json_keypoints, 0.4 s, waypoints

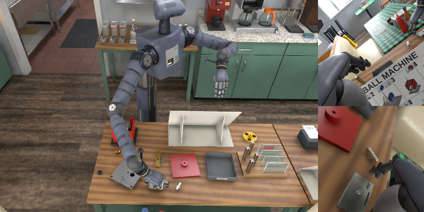R 482 -559 828, 0 0 -100, 81 58 0, 93, tips 15 -7 124, 24 100 126, 7 101 125, -10 40 66, -22 39 59. L 456 5 1118, 11 -24 -96, -56 79 -26, 96, tips 15 12 123, 21 -106 124, 4 -106 125, -13 -107 122, -28 -104 102. Base. Camera 960 -1099 2000, -49 58 -65, 75 66 1
{"right": {"points": [482.2, -559.4, 947.8, 436.3, -591.8, 827.8, 527.8, -526.0, 827.9], "thumb": [15.2, -7.3, 124.5], "index": [23.7, 100.3, 126.0], "middle": [6.6, 100.6, 125.3], "ring": [-10.0, 40.5, 65.7], "little": [-21.5, 39.2, 59.3]}, "left": {"points": [442.9, 34.0, 1233.6, 423.3, 50.7, 1102.8, 488.0, -40.7, 1132.9], "thumb": [15.1, 12.0, 123.1], "index": [21.1, -105.7, 124.2], "middle": [4.0, -106.2, 125.3], "ring": [-12.5, -106.9, 121.5], "little": [-28.1, -104.4, 102.2]}, "base": [0.0, 0.0, 0.000]}

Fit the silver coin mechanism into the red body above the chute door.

{"right": {"points": [483.1, -557.8, 929.8, 444.3, -585.3, 809.7, 521.7, -529.6, 809.8], "thumb": [15.3, 9.3, 126.0], "index": [23.6, 92.6, 126.9], "middle": [6.6, 91.4, 125.3], "ring": [-10.0, 40.5, 63.7], "little": [-21.5, 39.2, 57.3]}, "left": {"points": [442.9, 33.9, 1233.6, 423.4, 50.6, 1102.8, 488.1, -40.8, 1132.9]}}
